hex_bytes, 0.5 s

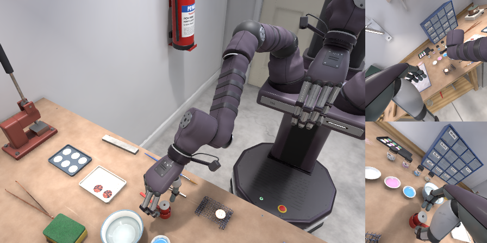R -53 671 399, -9 100 -4, -73 -9 -67, 45, tips 15 12 140, 24 72 141, 7 72 140, -9 32 70, -23 32 63. L 305 423 526, 0 100 0, 54 0 84, 114, tips 15 24 137, 21 -109 141, 4 -109 141, -13 -110 136, -28 -111 118. Camera 719, 0 67 74, 100 0 0

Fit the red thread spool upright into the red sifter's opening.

7967E855680080080099D800800800800800800800800800800800800800800800800800800800800800000800800800800800800800800800800800800800800800
